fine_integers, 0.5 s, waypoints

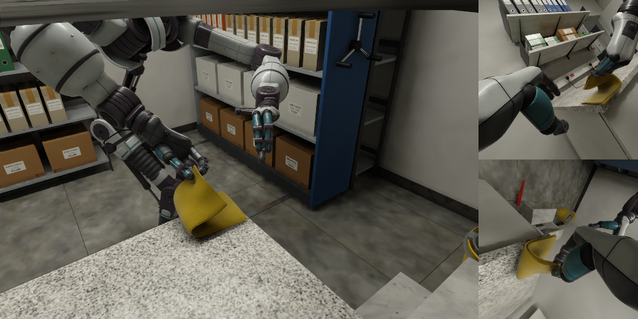R 439 -678 957, 68 -68 -26, 51 70 -49, 1, tips 23 44 154, 29 65 156, 6 67 156. L 587 -523 946, 9 -74 -67, -9 66 -74, 67, tips 21 -14 153, 30 -102 155, 6 -102 154. Camera 670 -1273 1339, -17 86 -48, 98 18 -3
43947,-67760,95729,2434,19240,-9100,131,2307,4437,15411,2947,6516,15565,553,6700,15577,58718,-52251,94603,-1811,28177,-12549,6706,2102,-1427,15289,3012,-10159,15469,561,-10186,15440

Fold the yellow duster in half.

45778,-65936,93000,-1896,20125,-11996,0,2489,7827,14023,2844,3985,14439,668,5522,14960,58694,-52247,94606,-1807,28182,-12547,6692,2106,-1439,15291,3009,-10160,15400,562,-10202,15442
